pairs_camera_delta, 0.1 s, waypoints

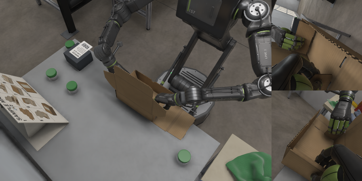R -57 -38 1164, 4 52 85, 79 51 -35, 17, tips 15 40 122, 21 71 125, 4 72 125, -12 71 121, -27 70 109. L 112 99 1085, -34 74 58, 69 61 -38, 0, tips 16 -46 121, 22 -58 125, 3 -55 123, -13 -52 120, -27 -53 109. Base. Camera 1801, -2 -53 -85

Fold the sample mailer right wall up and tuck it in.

R: position x=+2 y=+0 z=-5 rotation rx=-2.5 ry=+3.0 rz=-1.7 grip=-16 thumb thumb_x=+4 thumb_y=+33 thumb_z=-19 index index_x=-1 index_y=-18 index_z=-5 middle middle_x=+1 middle_y=-7 middle_z=-2 ring ring_x=+0 ring_y=-3 ring_z=-1 little little_x=+0 little_y=+0 little_z=+0 | L: position x=+6 y=+8 z=+17 rotation rx=+0.1 ry=+1.2 rz=-0.3 thumb thumb_x=+4 thumb_y=-29 thumb_z=-18 index index_x=-2 index_y=+21 index_z=-9 middle middle_x=+1 middle_y=+8 middle_z=-4 ring ring_x=+1 ring_y=+4 ring_z=-2 little little_x=+0 little_y=+0 little_z=+0 | base forward=+0 left=-1 turn_left=-0.1
